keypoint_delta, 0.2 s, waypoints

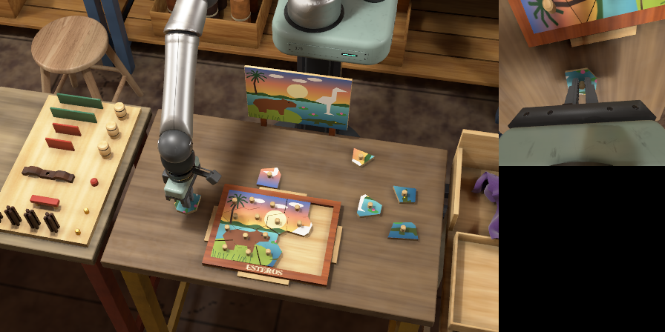R -224 1459 938, 0 100 0, -31 0 -95, 11. Base. Camera 1480, -4 81 58, 100 5 0

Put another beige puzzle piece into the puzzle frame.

R500498501498500496501500504 B500500500
